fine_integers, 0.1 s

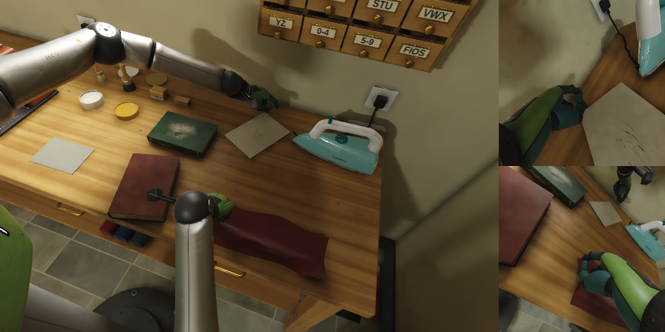R 450 99 32, -9 -12 -99, 61 78 -15, 0, tips 33 78 94, 29 110 122, 5 40 64, -10 38 59, -22 38 55. L 731 473 37, 16 6 -98, -93 -32 -17, 0, tips 33 -78 94, 29 -109 121, 6 -40 64, -10 -38 58, -22 -38 54. Camera 416 -225 696, 23 57 -79, 95 -31 6
44979,9871,3180,-10069,-29140,2224,0,3284,7792,9402,2918,10972,12174,530,4020,6393,-995,3776,5889,-2214,3759,5455,73067,47282,3661,-24381,17370,-1477,0,3296,-7813,9433,2874,-10947,12102,570,-4011,6402,-960,-3760,5834,-2181,-3780,5424

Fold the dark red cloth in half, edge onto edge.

44978,9871,2780,-10067,-29136,2220,0,3283,7785,9399,2922,10966,12177,527,3948,6470,-999,3788,5894,-2187,3761,5491,73070,47258,3645,-24382,17369,-1476,0,3284,-7818,9497,2868,-10953,12098,569,-4031,6433,-970,-3813,5820,-2126,-3804,5471
